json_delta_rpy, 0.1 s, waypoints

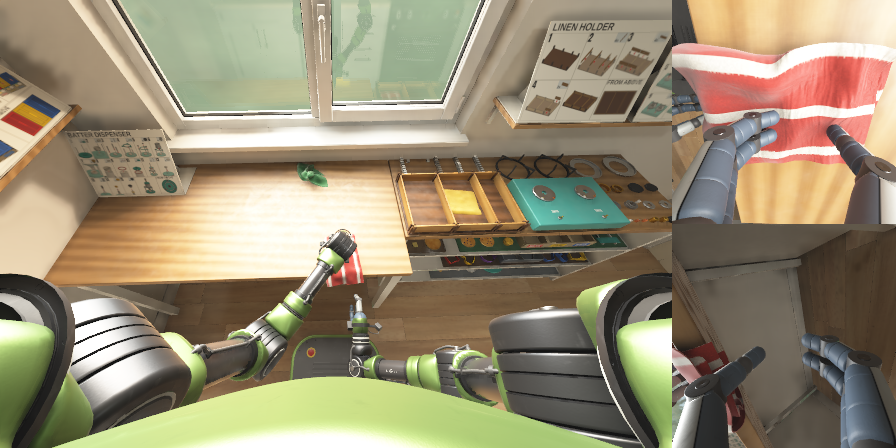R 314 -81 686, 82 6 -56, -57 10 -82, 40, tips 0 -29 145, 12 28 147, -12 28 147. L 481 -34 800, 0 -7 -100, 100 0 0, 54, tips 0 57 146, 12 -14 146, -12 -15 147. Base. Head 0 58. Camera 100 -1 1651, 53 0 -85, 0 -100 0

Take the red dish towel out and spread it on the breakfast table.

{"right": {"position": {"x": -5.7, "y": -0.5, "z": 21.2}, "rotation": {"roll": -0.3, "pitch": 1.0, "yaw": 0.3}, "grip": 0.33, "thumb": {"thumb_x": 0.0, "thumb_y": 0.1, "thumb_z": 0.0}, "index": {"index_x": 0.0, "index_y": 1.2, "index_z": 0.2}, "middle": {"middle_x": 0.0, "middle_y": 0.4, "middle_z": -0.7}}, "left": {"position": {"x": -1.3, "y": 0.8, "z": -1.6}, "rotation": {"roll": -0.5, "pitch": -0.1, "yaw": -0.1}, "thumb": {"thumb_x": 0.0, "thumb_y": 0.0, "thumb_z": -0.2}, "index": {"index_x": 0.0, "index_y": -0.6, "index_z": 0.2}, "middle": {"middle_x": 0.0, "middle_y": -0.1, "middle_z": 0.0}}, "base": {"forward": -0.1, "left": 0.7, "turn_left": 0.0}, "head": {"pan": 0.2, "tilt": 0.0}}
